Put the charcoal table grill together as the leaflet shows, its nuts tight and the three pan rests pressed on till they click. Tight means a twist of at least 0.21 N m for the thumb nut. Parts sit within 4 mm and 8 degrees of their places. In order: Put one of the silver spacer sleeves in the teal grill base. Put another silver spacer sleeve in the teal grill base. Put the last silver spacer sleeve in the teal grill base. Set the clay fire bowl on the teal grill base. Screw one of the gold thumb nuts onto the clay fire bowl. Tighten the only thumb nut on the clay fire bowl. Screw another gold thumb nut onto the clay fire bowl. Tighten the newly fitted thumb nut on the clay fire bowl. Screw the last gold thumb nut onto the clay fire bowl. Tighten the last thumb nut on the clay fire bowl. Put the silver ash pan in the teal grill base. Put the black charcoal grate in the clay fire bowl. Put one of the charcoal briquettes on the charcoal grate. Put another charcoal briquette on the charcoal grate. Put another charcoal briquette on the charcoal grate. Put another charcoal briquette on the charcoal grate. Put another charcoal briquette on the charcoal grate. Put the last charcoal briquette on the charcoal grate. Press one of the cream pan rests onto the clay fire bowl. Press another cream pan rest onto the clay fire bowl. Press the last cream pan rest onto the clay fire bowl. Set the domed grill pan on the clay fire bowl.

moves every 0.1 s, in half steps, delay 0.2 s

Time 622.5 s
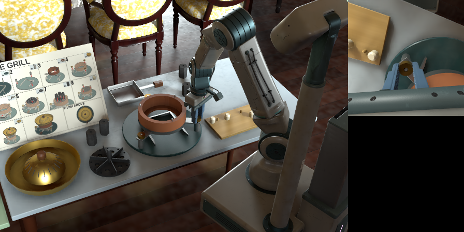C539 R532794615501600500430501429025e548668561

R501502497500606500500e463516476
R501502497500606500500
R501502497500606500500
R501502497500606500500e459524472
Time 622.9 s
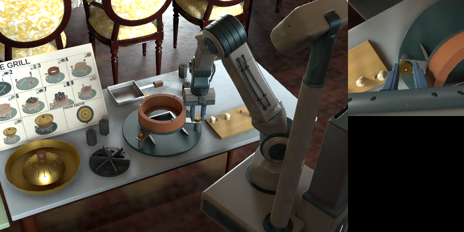C539 R532794615501600499400500498025e541671556

R501502497500606500500
R499500498500606500500
R499502498500604500500e454534472
R499502498500604500500
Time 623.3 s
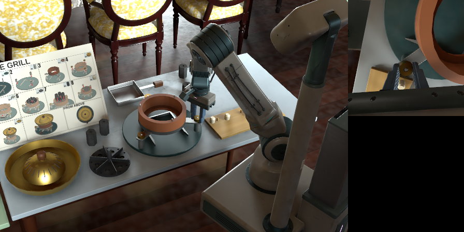C539 R532794615500600499426500568025e533676551

R499502498500606500500
R499502498500606500500e458540475
R497502499500606500500
R497502499500604500500
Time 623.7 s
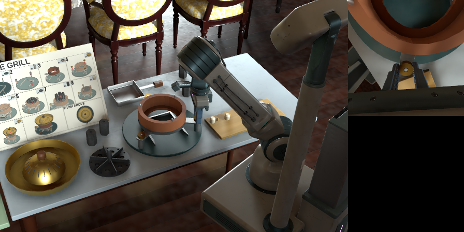C539 R532794615499600500494500600025e524683545

R497502499500592500500e465540482
R497502499500576500500
R498502501500546500500
hold
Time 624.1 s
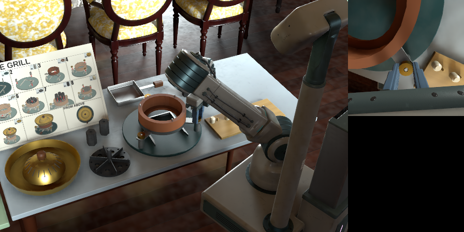C539 R532794615499600500559500580025e516691541

hold
hold
R498502501500498500515
R498502501500498500511
hold
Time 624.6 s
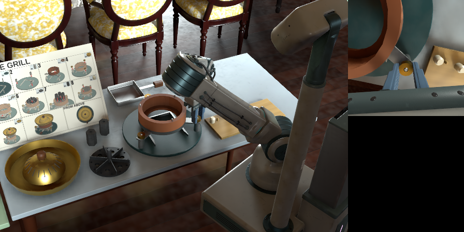C539 R532794615499600500570500571025e514693540

hold
R500500500500484500500
R500500500500456500500
R500500500500428500500e523472509
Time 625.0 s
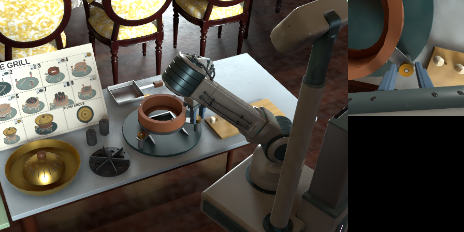C539 R532795615499600500570500572036e514694540

R500498500500408500500
R500500500500398500500
R500500500500396500500e537460521
R502500499500396500500
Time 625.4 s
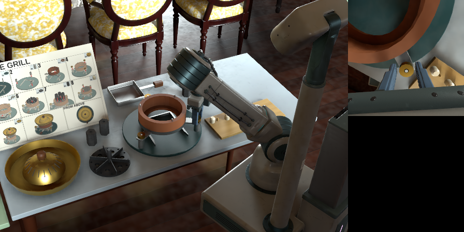C539 R531795615499600500530500595036e518688542

R500500500500394500500
R502498499500394500500e539466525
R502498499500396500500
R499500498500396500500
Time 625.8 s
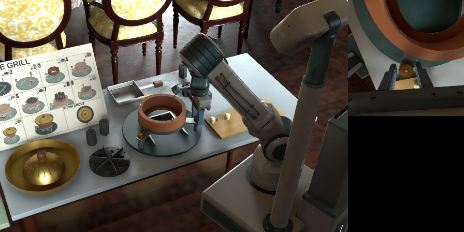C539 R531795615499600499457500590036e527680547

R501500502500394500500
R501498502500394500500e539478525
R500498500500396500500
R500500500500396500500
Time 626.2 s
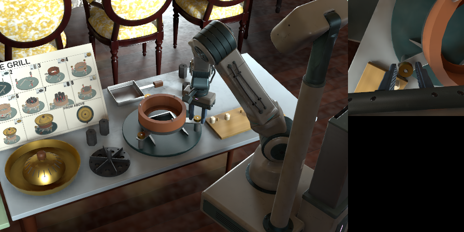C539 R532795614500600499406500535036e536674553

R501500502500396500500
R500500500500396500500
R499500498500394500500e526490519
R500500500500394500500
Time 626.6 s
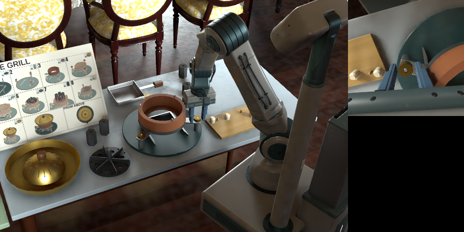C539 R532795615500600499408500461036e543670558

R500500500500396500500
R501498502500396500500
R501498502502396499500
R500500500502396499500
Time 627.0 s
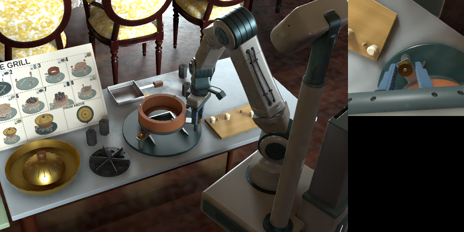C539 R532795615501600500460500408036e549668563

R502500499500394500500e519496514
R500500500500402500500
R500500500500414500500
R500500500500440500500
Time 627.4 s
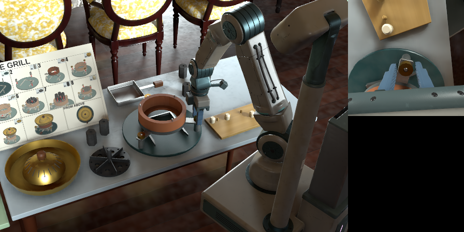C539 R532795615501600501534501406036e554666566

R500500500500470500500
hold
hold
hold
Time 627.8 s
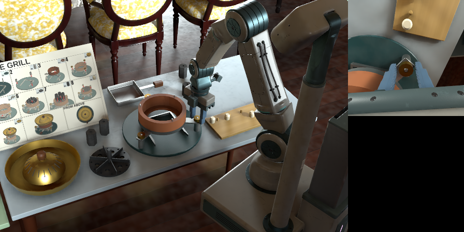C539 R532795615500600501572501430036e557666568

R503500501500502500464
hold
R500500500500500500500
hold
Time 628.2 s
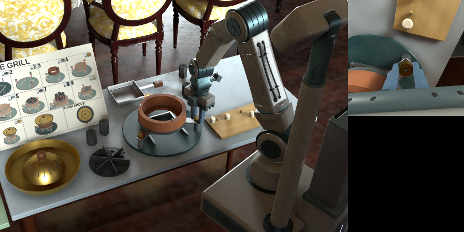C539 R532795615500600501572501430026e557666568

R500500500500516500500
R500500500500544500500
R500500500500570500500
R500500500500590500500
R500500500500600500500
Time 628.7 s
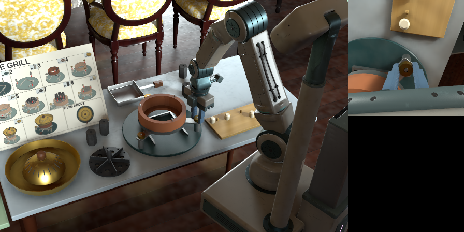C539 R532795615501600501561501421025e556666568

R500500500500602500500e474508481
R500500500500602500500
R500502500500602500500
R500500500500604500500
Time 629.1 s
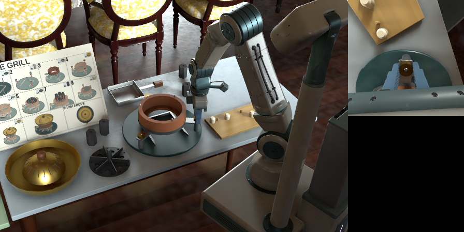C539 R532795615501600501498501400025e552667564

R500500500500604500500e470510479
R500500500500604500500
R500500500500602500500
R500500500500602500500e466516476
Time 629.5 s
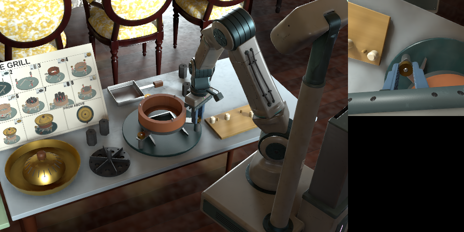C539 R532795615501600500430501428025e547669561

R500500500500602500500
R500500500500604500500
R500500500500604500500e460522473
R500500500500602500500
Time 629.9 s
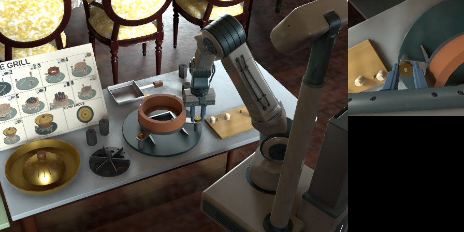C539 R532795615501600499400500494025e540672556

R499502498500602500500
R499502498500604500500e459530472
R499500498500604500500
R499500498500596500500
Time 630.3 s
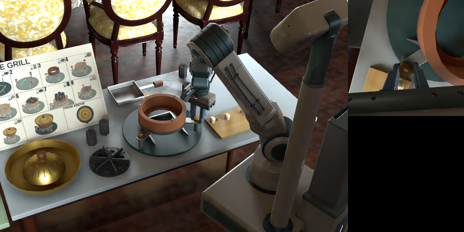C539 R532795615500600499423500563025e532676551

R499500498500584500500e464530477
R499500498500560500500
R500500500500530500500
hold
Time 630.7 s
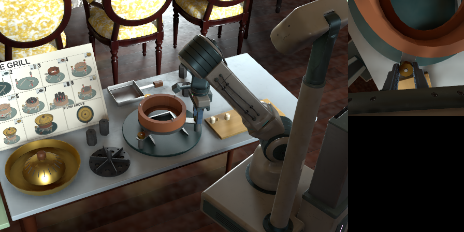C539 R532795615499600499481500598025e524683546

hold
R499500498500514500500
R499500498500526500500
R499500498500534500500
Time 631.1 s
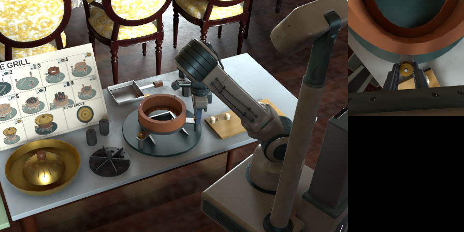C539 R532795615499600500493500600025e522684545

R499500498500534500500
R499500498500522500500
hold
hold
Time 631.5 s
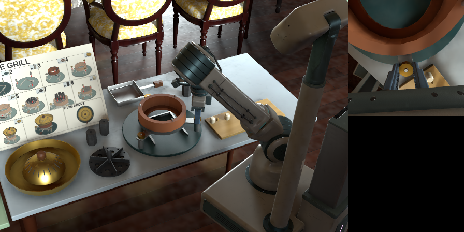C539 R532795615499600500514500599026e520686543

R500500500500516500500
R500500500500530500500
R500500500500536500500
R502500499500534500500e485518491
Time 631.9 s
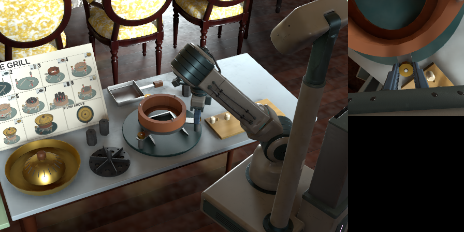C539 R532795615499600500520500598025e520687543

R502500499500522500500
R502500499500510500500
hold
hold
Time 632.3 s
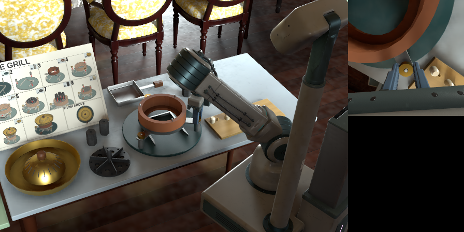C539 R532795615499600500539500592027e517690542

R502500499500502500515
R502500499500502500511
hold
R500500500
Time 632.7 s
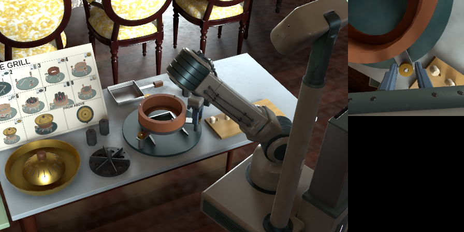C539 R532795615499600500540500591042e517690542

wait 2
R500496500
R500492500
R500484500500498500500
R500476500500494500500
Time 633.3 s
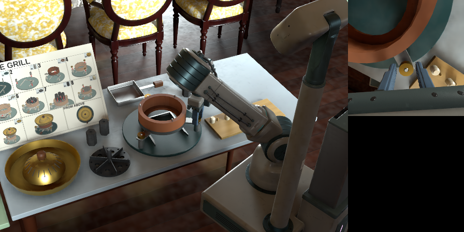C539 R532795615499600500541500591038e517690541

R500468500500480500500
R500464500500468500500
R500462500500462500500
R498462501500460500500
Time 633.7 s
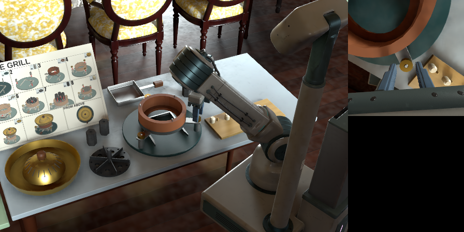C539 R532790615499600501535500594038e520687540

R498464501499460498500
R498466504499460498500
R494468509500460500500
R491468513498460501500e520482506
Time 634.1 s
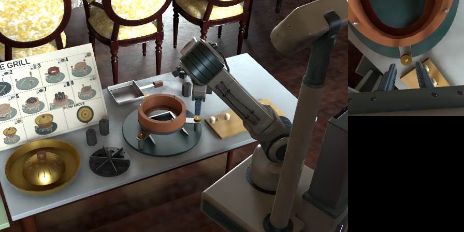C539 R532782615499600500507500600038e526680538

R488474519498460501500
R486480523500460500500
R484486527500460500500
R480490529500460500500
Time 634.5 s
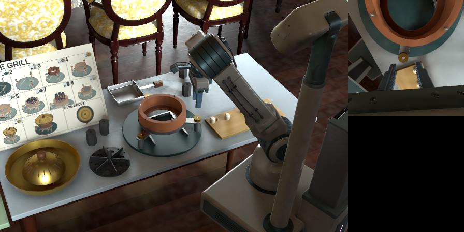C539 R530776617499600499478501598038e531676540

R480496532500460500500
R480500532500460500512
R481500531500460500500
R481500531500460500500
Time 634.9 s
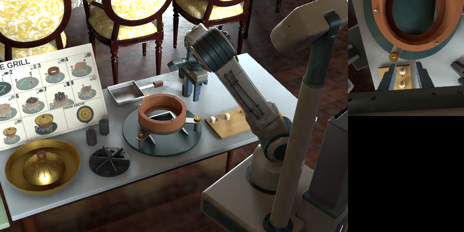C539 R526774623499600499451501587038e533675545

R481500531501460502500
R481500531501460502500
R479500530500460500500
R479502530500462500500e491512527
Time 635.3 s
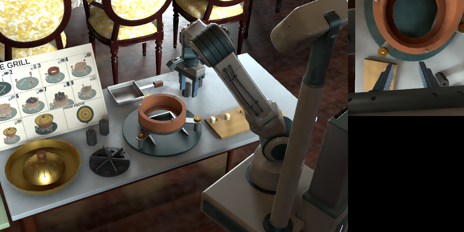C539 R522774629500600499428501569050e533676552

R481502531500462500500
R483500532500460500500
R480500532500460500500
R478502533500460500500
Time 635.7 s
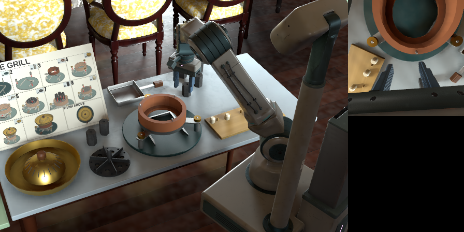C539 R518774636500600498411501546050e532678558

R479504530501460502500
R481502531501460502500
R481502531500460500500
R480502532500460500500
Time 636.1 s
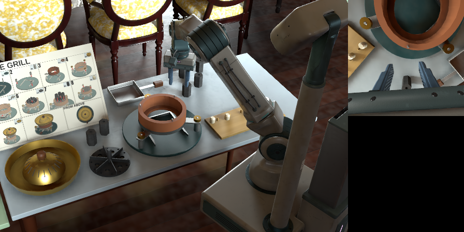C539 R514774642500600499402501518050e531680565

R479502530500460500500e491516527
R479502530500460500500
R479502530500460500500
R483502532500462500500
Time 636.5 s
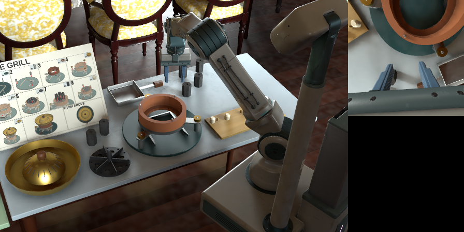C539 R510775649501600499401501489050e530682571

R483502532501462502500
R481500531501460502500
R480500529500460500500
R480500529500460500500
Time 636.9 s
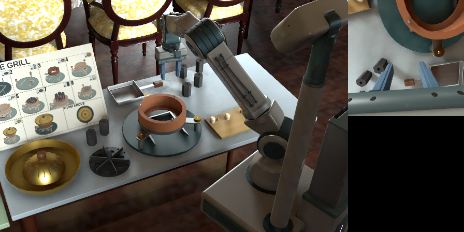C539 R506775655501600499408501461050e530686577

R480502529500460500500
R481500531500460500500
R479502530500460500500
R477502531501460502500
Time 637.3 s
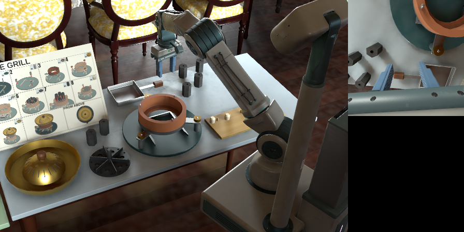C539 R502775661502600499423501436050e530689583

R480502532501460502500e497526528
R481500531500460500500
R481502531500460500500
R479502530500460500500
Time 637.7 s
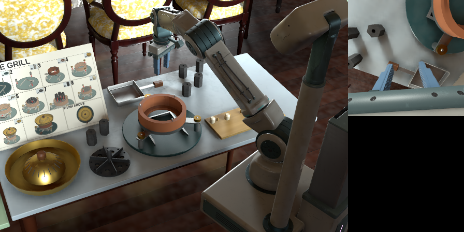C539 R497776668501600500445500417050e530694590

R481502531500462500500
R481504531500462500500
R481508531499460503500
R482514528501460502500
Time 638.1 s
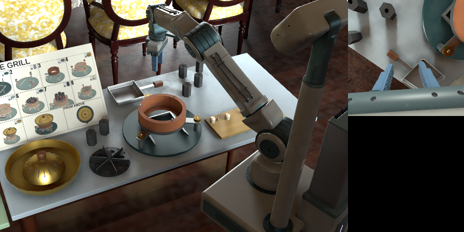C539 R493776674502600500471500404050e530700597

R486520523500460500500
R487526517500460500500
R493534511500460500500
R496536505501460502500
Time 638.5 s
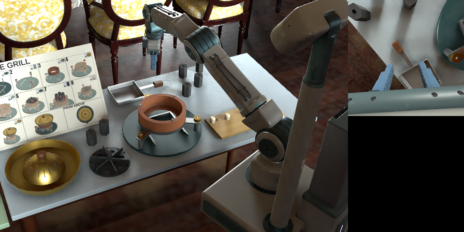C539 R490779680502600500500500400050e530708603

R500536500501460502500
R500536500500462500500
R500532500500470500500
R497528499500480500500
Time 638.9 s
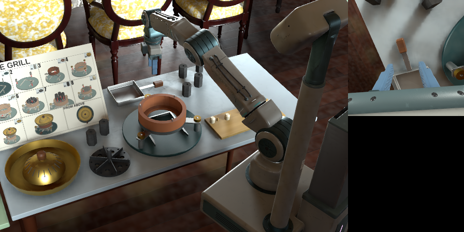C539 R489785682501600500525500403050e531711606

R499518498500490500500
R499512498
R500506500
hold
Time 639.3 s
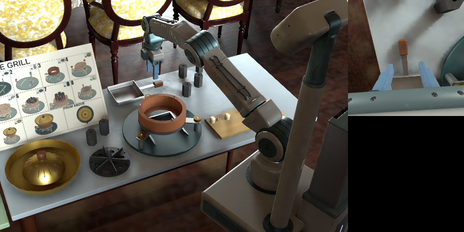C539 R489792682501600501544500410050e530713607

hold
hold
R503502501
R507506503
R513514509e497506502
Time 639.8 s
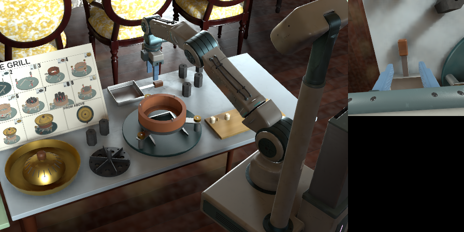C539 R489793682501600501544500410050e530713607

R516522514
R516530514
R517534513
R513536509
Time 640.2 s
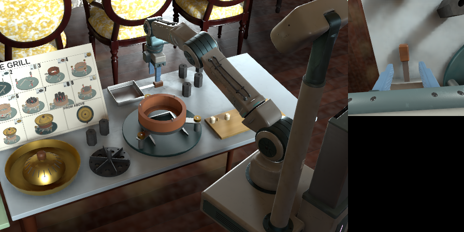C539 R491795683501600501544500410050e530715608

R509538506501500502500
R504538502
R502534499
R499524498
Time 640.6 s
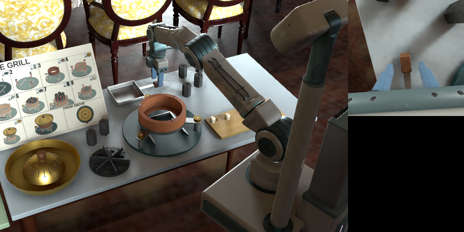C539 R494804685501600501544500410050e531718610

R500516500
hold
R500502500
R500500500500500500460
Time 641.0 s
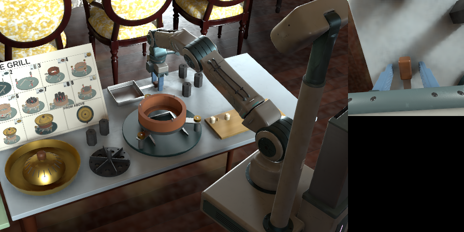C539 R494809685500600501544501410050e530720611

R500500500500500500460
R500500500500500500460
R500498500500500500479
hold
